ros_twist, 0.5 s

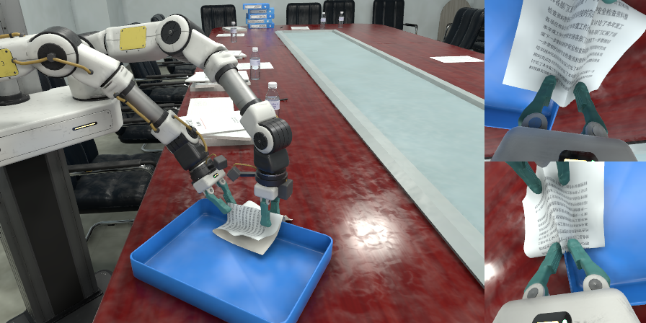R 463 261 47, 63 15 -77, 23 -97 0, 8. L 572 288 56, 0 0 -100, -23 97 0, 29. Camera 1015 -258 535, -62 65 -44, 72 69 -2

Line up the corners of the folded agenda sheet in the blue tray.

right_twist: {linear: {x: 0.000, y: 0.000, z: 0.000}, angular: {x: 0.00, y: 0.00, z: 0.00}}
right_gripper: {position: 0.007}
left_twist: {linear: {x: 0.028, y: 0.006, z: -0.018}, angular: {x: 0.00, y: -0.01, z: 0.00}}
left_gripper: {position: 0.016}
